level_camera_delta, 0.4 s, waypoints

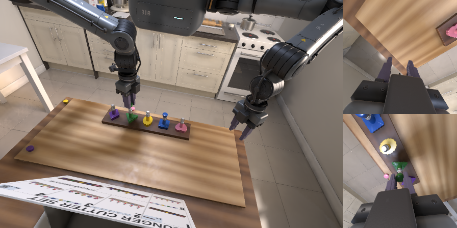R -127 476 547, 0 100 0, -45 0 -89, 22. L 305 445 403, 0 100 0, -51 0 86, 42. Base. Camera 604, 8 69 72, 99 -11 0

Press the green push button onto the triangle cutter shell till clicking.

R500514499500500500491 L501500501500501500500 B500500500
